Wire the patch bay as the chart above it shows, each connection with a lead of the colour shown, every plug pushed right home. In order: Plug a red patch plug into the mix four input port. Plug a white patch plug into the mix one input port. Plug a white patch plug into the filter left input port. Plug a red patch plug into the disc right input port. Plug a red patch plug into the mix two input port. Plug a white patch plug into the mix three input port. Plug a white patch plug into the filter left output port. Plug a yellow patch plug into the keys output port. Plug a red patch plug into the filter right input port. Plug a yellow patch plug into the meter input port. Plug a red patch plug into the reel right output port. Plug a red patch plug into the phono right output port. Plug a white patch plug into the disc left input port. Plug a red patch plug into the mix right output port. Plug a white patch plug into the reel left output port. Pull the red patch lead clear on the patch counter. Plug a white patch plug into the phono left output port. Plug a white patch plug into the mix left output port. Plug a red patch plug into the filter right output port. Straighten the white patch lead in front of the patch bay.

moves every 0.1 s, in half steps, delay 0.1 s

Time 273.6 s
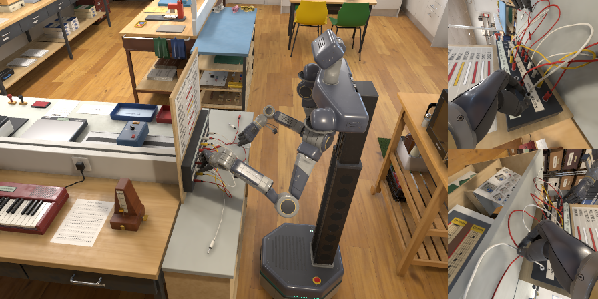C537 R521790646432571520472500404000t515539625i517553626m506545563r490543556l478542551e624773629 L471759557431571510485500401000t516464623i517443625m506456564r490459557l479458552e559756496

L474504501500500504500
L480502502t501483494i502517493r500499500
L488502501t500498500i500502500m500501501r501501500
Lt500501500i500499500
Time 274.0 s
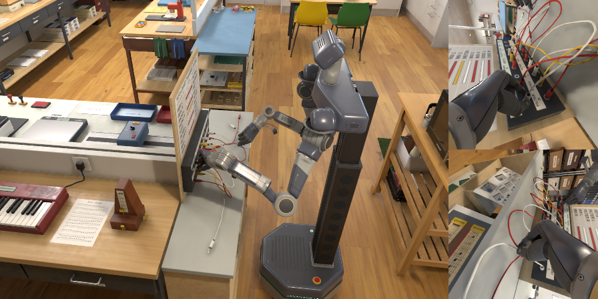C537 R521790646432571520472500404000t515539625i517553626m506545563r490543556l478542551e624773629 L468758557430571511485500401000t516464623i517443625m506455563r490458556l478458551e558755497

L496502500t500502500i500497500
L500502500t500503499i500497499
L504500500t500505500i500494500m500500502r500500502l500500501
Lt499506500i499494500m500500505r499501503l501502505
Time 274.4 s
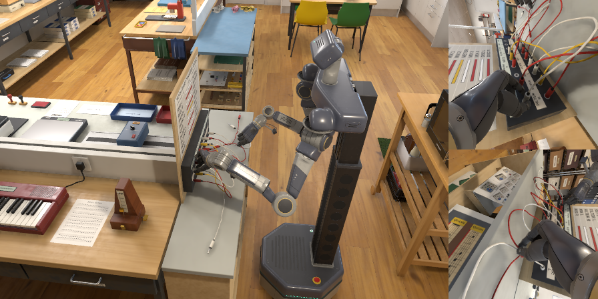C537 R520791646432571520472500404000t515539625i517553626m506545563r490543556l478542551e624773629 L467759557430570511485500401004t516468624i517440625m506456564r491459556l478458551e558755497

Lt499504501m500500504r499501507l500501504
Lm500500503l501502504
Li499500500m500500502l501502503
Lm500500502r500500502l501501503
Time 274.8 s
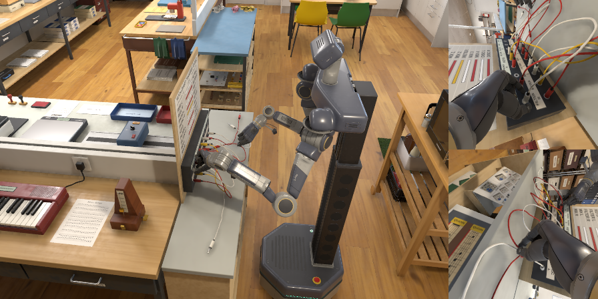C537 R520790646432571520472500404000t515539625i517553626m506545563r490543556l478542551e624773629 L468759557429570511485500401013t515473624i516434625m506457568r490460563l478460555e558755497

R500496500 L520498499m500500502r500500502l500500502
R498490500 L550498494m500500502
R496480502 L554496493m500500502r500500501l500500501
R494470503 L532494496m500500502l500500501
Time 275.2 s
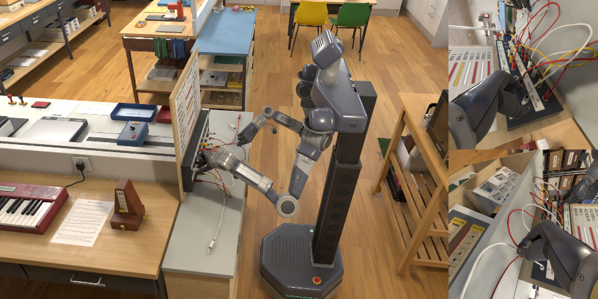C537 R520790646432571520472500404000t515539625i517553626m506545563r490543556l478542551e623773629 L472759556430570511485500401013t515473624i515433625m506457570r490460565l479461558e562758497

R490460501 L522490495498498498500m500500502
R486450502 L529476492m500500502
R486442502500502500500 L539462477500488500500m500500502
R490440501 L545456454500476500500m500499502
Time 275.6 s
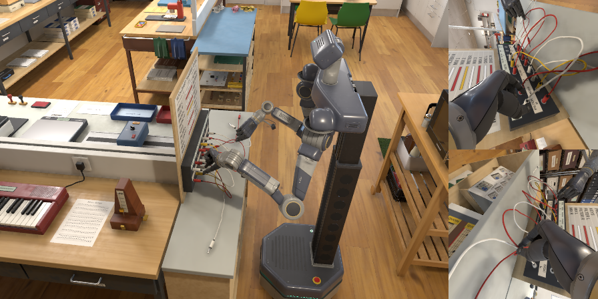C537 R517781647432571520472500404000t515539625i517553626m506545563r490543556l478542551e618774633 L479756555430570509486500401013t515473624i515434625m506457573r490460566l478461559e566759496

R492440503500502500500 L539462441500468500500
R490438503500502500500 L522476437500464500500e531506492
R488438503500502500500 L508490438500462498500
R489438505500504500500 L502500439500462498500
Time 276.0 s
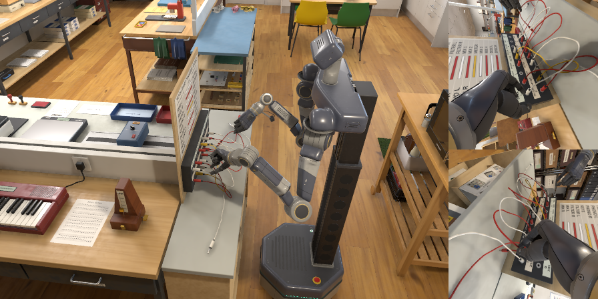C537 R515768647433571521471500404000t515539625i517553626m506545563r490543556l478542551e608776639 L486748542429570494509500400013t515473624i515434625m507456574r490460566l478461559e573761495

R491438505 L501504441500462500500
R492436503500504500500 L501506441500462500500
R494440501 L500512439498462500500
R496446500500502502500 L500518439498462500500
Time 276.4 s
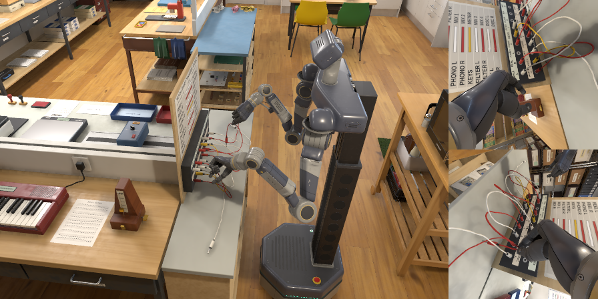C537 R512754648434571523468500405000t515539625i517553626m506545563r490543556l478542551e595775647 L486749528434571474537500407013t515473624i515434625m507456575r490460566l478461559e579764497

R496454500500502502500 L498524440500464500500
R498464502 L498532440500464500500
R498474502500502500500 L496542438498462500500
R500482502 L496548438498462500500
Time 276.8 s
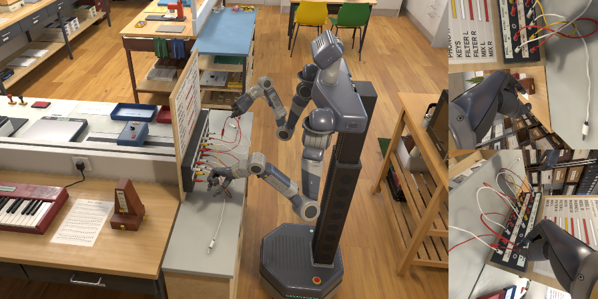C537 R511744648434571524467500406000t515539625i517553626m506545563r490543556l478542551e584772653 L486755514444571457561500421013t515473624i515434625m507456575r490460566l478461559e584768503

R500490500 L496556436500462502500
L496562438500462504500
L498572440503464506500
L502580439503466508500
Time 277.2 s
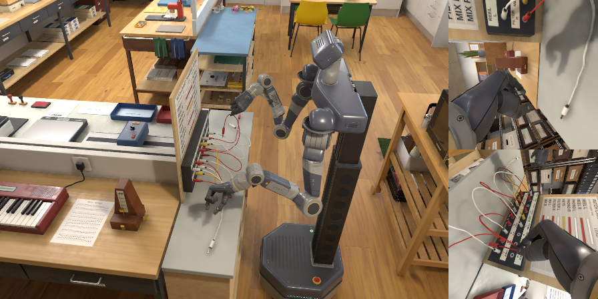C537 R510742648434571524466500406000t515539625i517553626m506545563r490543556l478542551e581771654 L485767499458571443581501442013t515473624i515434625m507456575r490460566l478461559e589773515

L505580447503470510500
L505572461505478511500
L505554475503486510500
L504534485501490508500
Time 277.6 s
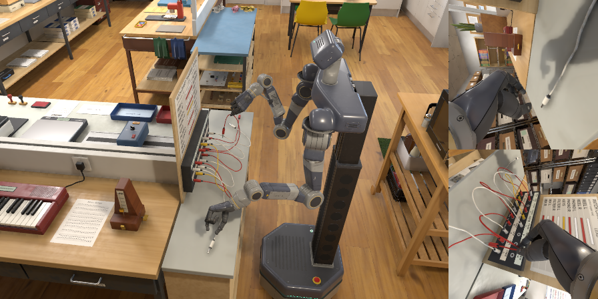C537 R510742648434571524466500406000t515539625i517553626m506545563r490543556l478542551e581771654 L486785488467571437592508461013t515473624i515434625m507456575r490460566l478461559e594776529

L503518494500494504500
hold
hold
R502500502
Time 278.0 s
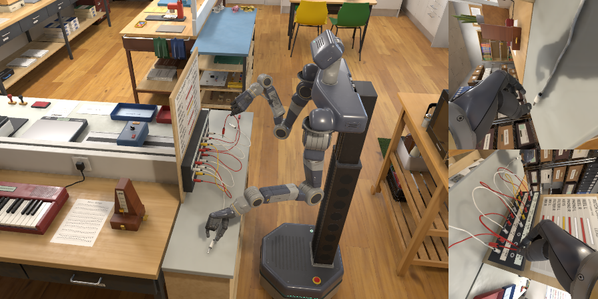C537 R510742648434571524466500406000t515539625i517553626m506545563r490543556l478542551e581771654 L486790486468570436593512466013t515473624i515434625m507456575r490460566l478461559e595776534

R501500508500504500500
R500502514500508500500
R495504527500512500500
R493506539498518500500
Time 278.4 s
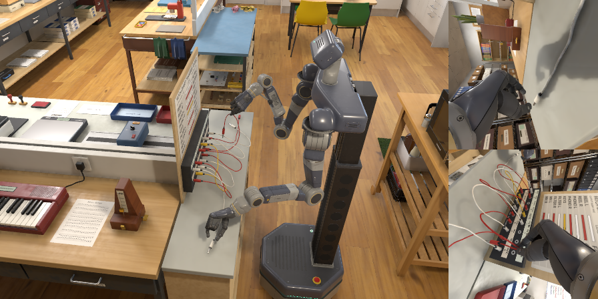C537 R510742651435571527462500407000t515539625i517553626m506545563r490543556l478542551e581771654 L486790486468570436593512466013t515473624i515434625m507456575r490460566l478461559e595776534

R488512552500522500500
R485520560500524500500
R482526563500526500500 L502500500
R479534559500524500500
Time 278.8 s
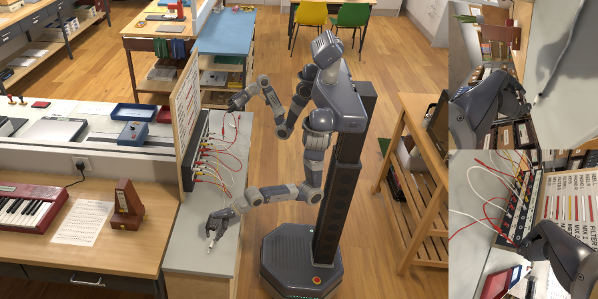C537 R507746663441571537447500415000t515539625i517553626m506545563r490543556l478542551e583772654 L486790486468570436593512466013t515473624i515434625m507456575r490460566l478461559e595776534

R481542555500520502500
R482550551502518502500
R493556537502516502500
R505562522500512500500
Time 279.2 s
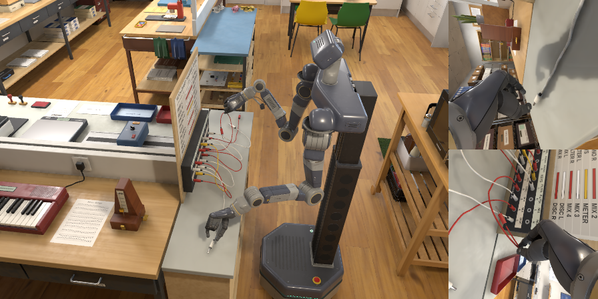C537 R502756675447571546435500424000t515539625i517553626m506545563r490543556l478542551e588774651 L486790486468570436593511466013t515473624i515434625m507456575r490460566l478461559e595776534

R522560501500508500500
R536554481500506502500
R542550466
R544548462
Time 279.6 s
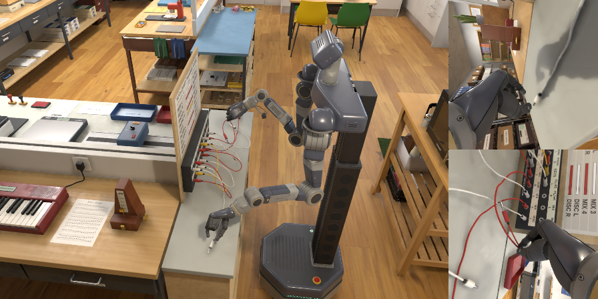C537 R508769674449571549430500428000t515539625i517553626m506545563r490543556l478542551e602776643 L486790486468570436593511466013t515473624i515434625m507456575r490460566l478461559e595776534

R542550463
R538552465
R536556467
R534556469
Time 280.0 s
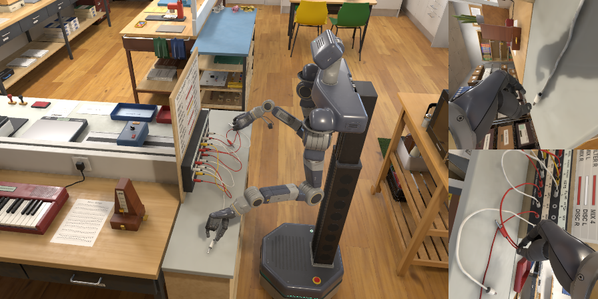C537 R516781666449571549430500428000t515539625i517553626m506545563r490543556l478542551e619774632 L486790486468570436593511466013t515473624i515434625m507456575r490460566l478461559e595776534

R531554474
R525550477
R520542481
R516530484
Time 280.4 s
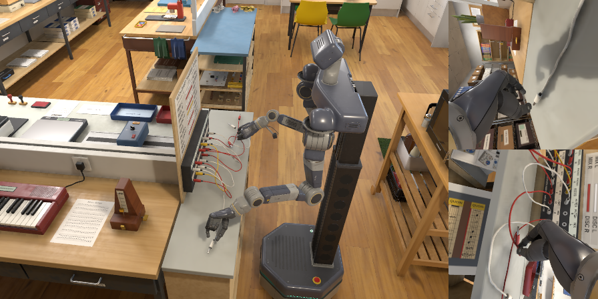C537 R522792660449571549430500428000t515539625i517553626m506545563r490543556l478542551e632769626 L486790486468570436593512466013t515473624i515434625m507456575r490460566l478461559e595776534

R513522488
R507514493t502522491
R504506498t501515494i502486494m500500502r500499502l500499501
Rt501500498i500502499m500499507r500499504l501499503
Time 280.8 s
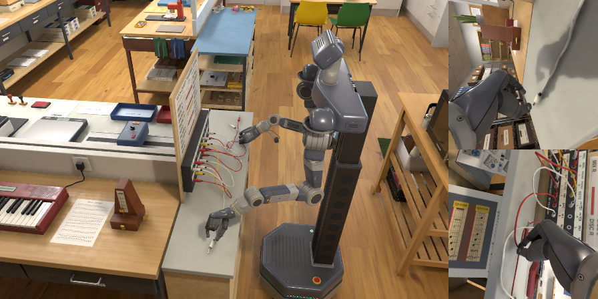C537 R524796658449571549430500428000t515539625i517553626m506545563r490543556l478542551e636767624 L486790486468570436593511466013t515473624i515434625m507456575r490460566l478461559e595776533

Rt500490499i499512500m500500508r500498508l501497506
Rt500487499i498516500m500499508r500499505l501498507
Rt500488500i499512499m500500505
Rt500495500i500504499r500500502
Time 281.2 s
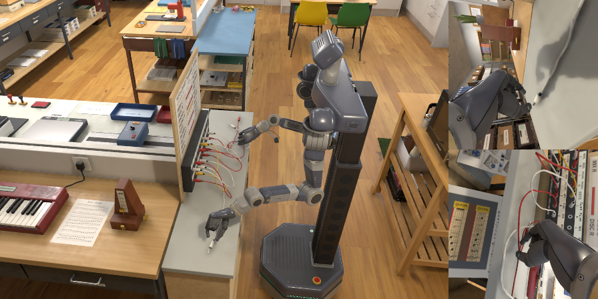C537 R524797658449571549430500428010t515529624i515566626m506544572r490540563l479539558e636767624 L486790486468570436593511466013t515473624i515434625m507456575r490460566l478461559e595776533

Ri500499500l500500501
R502498502t500501500r500500502
R500492504r500500502
R497484506
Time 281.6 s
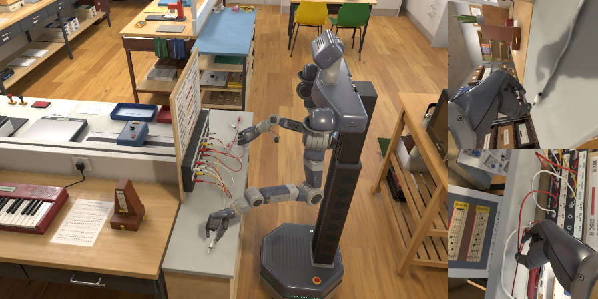C537 R524796658449571549430500428014t515527624i515567626m506544574r490540565l479539559e636767624 L486790486468570436593511466013t515473624i515434625m507456575r490460566l478461559e595776533

R488474516498500500500
R475470525496500502500
R462476537495500505500
R453486544493500507500
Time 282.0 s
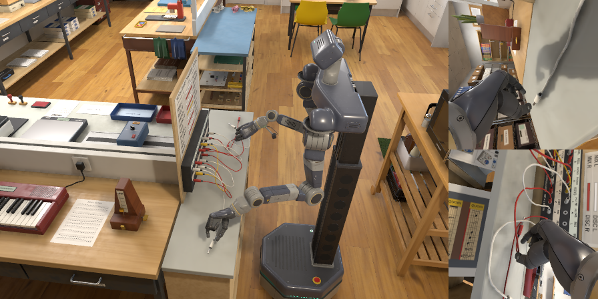C537 R519791662448571548430498428013t515527624i515567626m506544574r490540566l479539559e631770626 L486790486468570436593512466013t515473624i515434625m507456575r490460566l478461559e595776533

R449492547493500507500
R451496546495500507500
R460498537495500507500
R467500528
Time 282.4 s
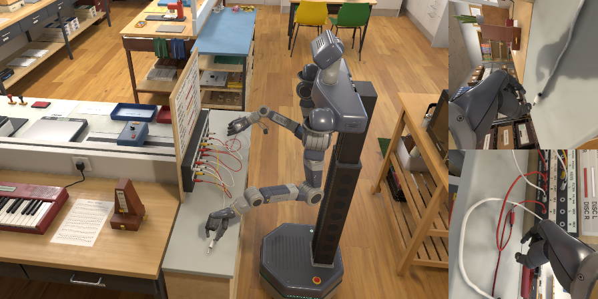C537 R508790672445571544431491428013t515527624i515567626m506544574r490540566l479539559e618775633 L486790486468570436593511466013t515473624i515434625m507456575r490460566l478461559e595776534

R478502519499500504500
R489502511498500502500
R497500506
hold
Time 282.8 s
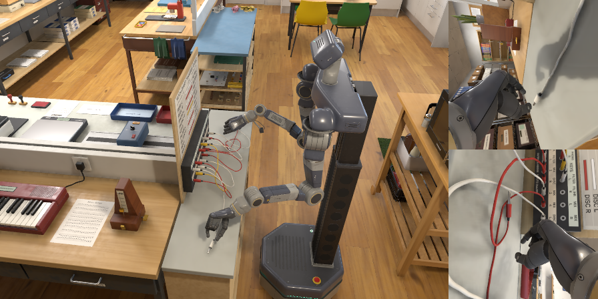C537 R504790676444571543431488429013t515527624i515567626m506544574r490540566l479539559e612776636 L486790486468570436593512466013t515473624i515434625m507456575r490460566l478461559e595776534

hold
hold
R504500500500496502500t500504500i500495500
R506500497500490502500
R508500497500480500500
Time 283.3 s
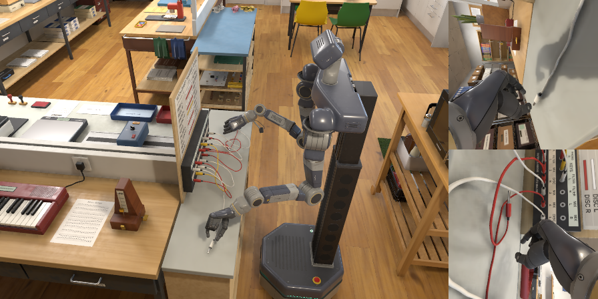C537 R504790676443570542432488428012t515528624i515566626m506544574r490540566l479539559e611776636 L486790486468570436593512466013t515473624i515434625m507456575r490460566l478461559e595776534

R510498499500472500500t500502500i501496499
R512500499500466500500t500506499i501492498m500500498r500500498l500500498
R512500499498462500500t500499500i500499500m500500501r499500500l500500501
R512500497498462500500t499499501i499503501m500500501r500500501l500500501
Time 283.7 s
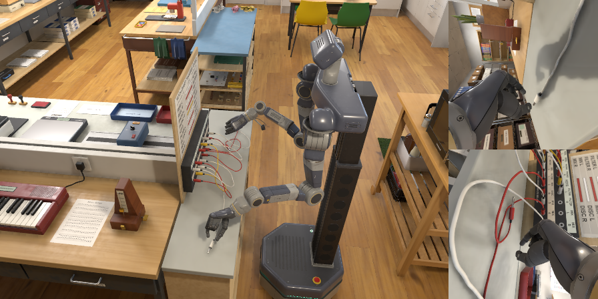C537 R505790675436570530447488416004t515532624i516559625m506544573r490540565l479539559e607776638 L486790486468570436593512466013t515473624i515434625m507456575r490460566l478461559e595776534

R512500497500462500500
R512500497500460500500
R512502497500460500500t500501500i500501500
R510502497500462500500
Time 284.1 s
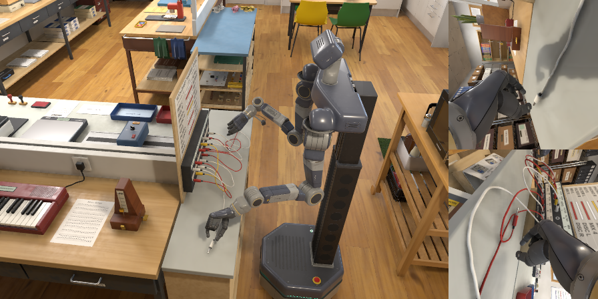C537 R507791673429570510475488404006t515531625i515561626m506544574r490540566l479539560e599776644 L486790486468570436593512466013t515473624i515434625m507456575r490460566l478461559e595776534

R509502495500462498500
R509504495500462498500
R510506497500462500500e473488540
R510514497500468500500
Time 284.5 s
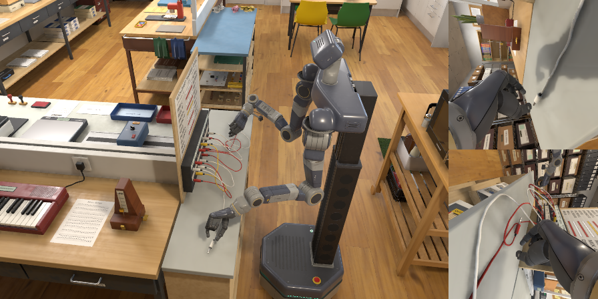C537 R509791671429570489503488401005t515532625i516561626m506544574r490540566l479539560e591774651 L486790486468570436593512466013t515473624i515434625m507456575r490460566l478461559e595776534

R508522497500476500500
R503526496500486500500
R502526500
R502522500
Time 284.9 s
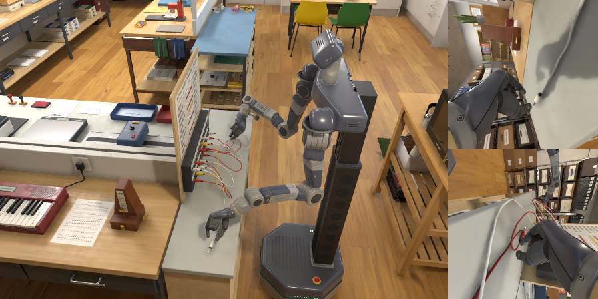C537 R510796670432570476522488403005t515532625i516561626m506544574r490540566l479539560e588773656 L486790486468570436593512466013t515473624i515434625m507456575r490460566l478461559e595776534

R502514500
R502506500
Rt502499500
Rt503499500
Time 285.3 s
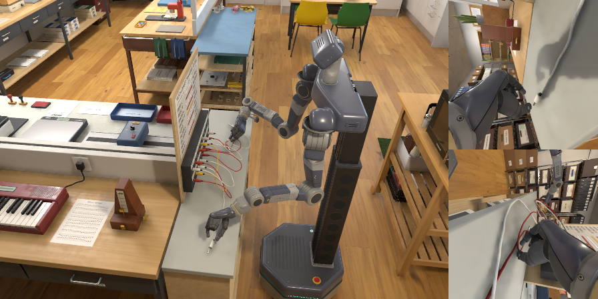C537 R510799670432570476522488403005t513533624i516561626m506544574r490540566l479539560e589773656 L486790486468570436593512466013t515473624i515434625m507456575r490460566l478461559e595776534

Rt503505500i500495500
hold
Ri501494500
Rt503506500i501494500
Ri501494500
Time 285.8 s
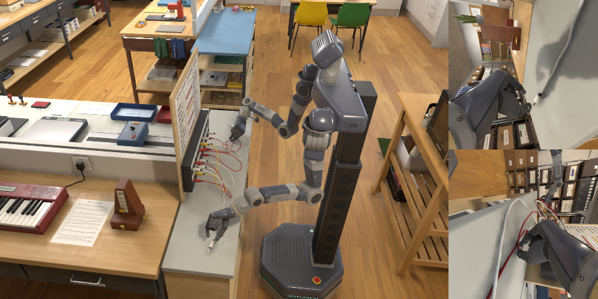C537 R510799670432570476522488403000t512536624i516557626m506544574r490540566l479539560e589773656 L486790486468570436593511466013t515473624i515434625m507456575r490460566l478461559e595776534

Rt503506500i501493499
Rt502507500i501494498
Rt502508499
Rt502508499
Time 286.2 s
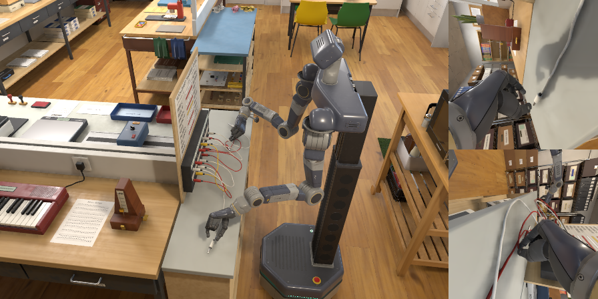C537 R510799670432570476522488403000t513539625i517552626m506544574r490540566l479539560e589773656 L486790486468570436593512466013t515473624i515434625m507456575r490460566l478461559e595776534

Rt503507497i501494498r500500499
Rt503514494i502487495m500500497r500500497l500500498
Rt504521491i503480492l501500497
Rm500500497r500500497
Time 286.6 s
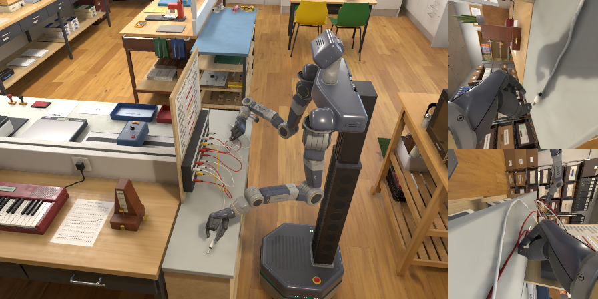C537 R510799670432570476522488403000t513542625i517552626m506544574r490540565l478539559e589773656 L486790486468570436593512466013t515473624i515434625m507456575r490460566l478461559e595776534

Ri503481492m500500497r500500497l501501497
Rt505517494i502481491m500500497r500500497
Rm500500497r500500497l500500498
Rt507517494m500500497r500500497l500500498
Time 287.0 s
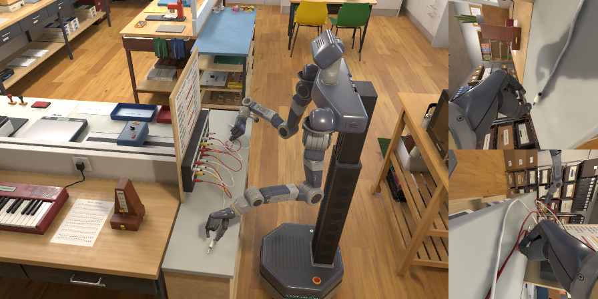C537 R510799670432570476522488403000t510546623i518549625m506544569r491540561l479540555e589773656 L486790486468570436593512466013t515473624i515434625m507456575r490460566l478461559e595776534

Rm500500497l500500498
Rm500500497r499501497l500501498
Rm500500497l500501498
Rm500500497
Rm500500497r500501499l500501499
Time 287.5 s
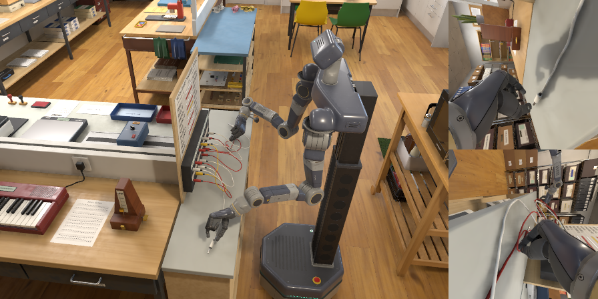C537 R510799670432569476522488403000t509547623i518549625m506545565r490541557l478541552e589773656 L486790486468570436593512466013t515473624i515434625m507456575r490460566l478461559e595776534

Rr500502499l500501499
hold
Rm500500499
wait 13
R502502504i502483492
R502498504t508508497i501490495m500500502r500499502l500499501
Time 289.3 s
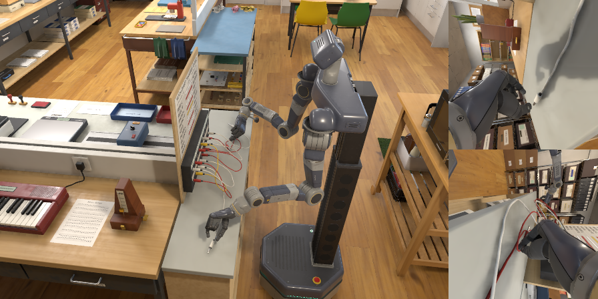C537 R510799670432569476522488403000t508548623i518548625m506545563r490543556l478542551e589773656 L486790486468570436593512466013t515473624i515434625m507456575r490460566l478461559e595776534

R504488501502504498500t507493501i499504500m500499504r500499504l500499503
R508478497502508498500t507485501i498515501m500499506r500498508l501497506
R513476492500516496500t507484501i498515501m500498508l501498507
R515476490499526494500i498511501m500499507
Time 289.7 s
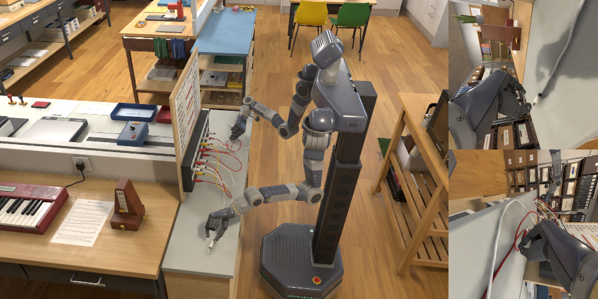C537 R511797670433571478519488403000t511542623i517552625m506544567r490541560l478540554e589773655 L486790486468570436593511466013t515473624i515434625m507456575r490460566l478461559e595776534

R515480488499532492500m500499504r500500502
R513484488499536492500m500500502r500500502
R513486490499536492500
R513490490499536492500
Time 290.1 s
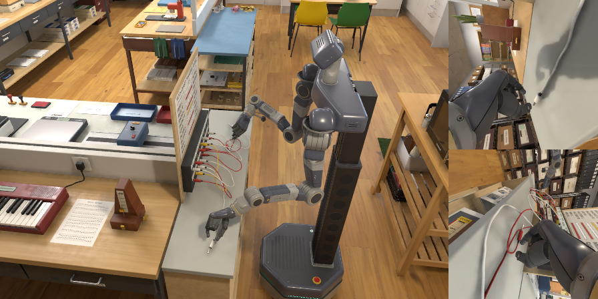C537 R514793669434574493495487401008t515530624i516563626m506543574r490540565l479539559e597775647 L486790486468570436593512466013t515473624i515434625m507456575r490460566l478461559e595776534

R513492488501536492500
R510494487501536494500
R511494489499536494500
R511496489499536492500
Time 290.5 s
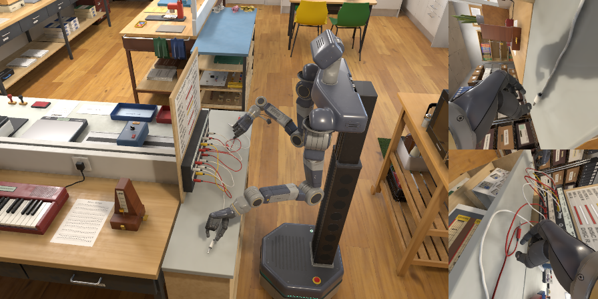C537 R516791667439578511468488406008t515530624i516563626m506543574r490540566l479539559e606776639 L486790486468570436593511466013t515473624i515434625m507456575r490460566l478461559e595776534

R509496489501536492500
R509496489501536492500
R509496491499536492500
R509498491499536492500
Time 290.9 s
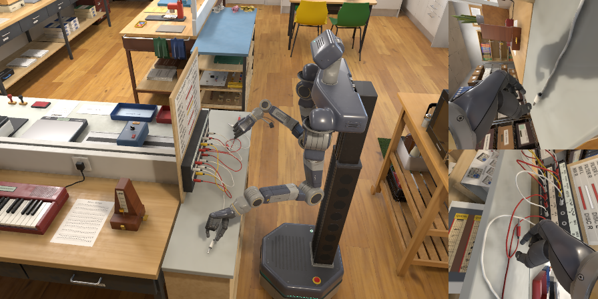C537 R518791665450582527442491419008t515530624i516563626m506543574r490540566l479539559e614775633 L486790486468570436593511466013t515473624i515434625m507456575r490460566l478461559e595776534

R509498491501536492500
R509498491501536492500
R509498489499536492500
R509500491499536492500
